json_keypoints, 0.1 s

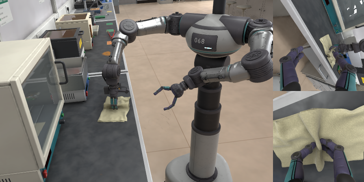R 397 -272 12, 1 0 -100, 84 54 1, 6, tips 0 -10 96, 8 8 96, -8 8 96. L 352 -57 88, 64 -58 -50, -8 -70 71, 60, tips 0 36 96, 8 -35 97, -8 -35 97. Camera 1039 396 569, -68 -57 -47, -62 78 -6
{"right": {"points": [396.2, -272.1, 131.6, 386.0, -279.1, 11.5, 408.2, -265.0, 11.7], "thumb": [0.0, -10.1, 95.7], "index": [7.6, 7.5, 96.3], "middle": [-7.6, 7.6, 96.5]}, "left": {"points": [274.5, 12.5, 148.0, 348.6, -85.0, 116.2, 354.9, -29.0, 59.6], "thumb": [0.0, 36.0, 96.2], "index": [7.6, -35.1, 96.7], "middle": [-7.6, -35.2, 96.8]}}

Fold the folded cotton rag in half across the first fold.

{"right": {"points": [395.9, -272.4, 129.3, 388.3, -277.6, 9.3, 405.1, -266.9, 9.4], "thumb": [0.0, -5.7, 95.7], "index": [7.6, 3.1, 96.3], "middle": [-7.6, 3.1, 96.5]}, "left": {"points": [274.8, 12.3, 147.9, 348.9, -85.1, 116.0, 355.2, -29.2, 59.5], "thumb": [0.0, 36.2, 96.1], "index": [7.6, -35.3, 96.7], "middle": [-7.6, -35.3, 96.7]}}
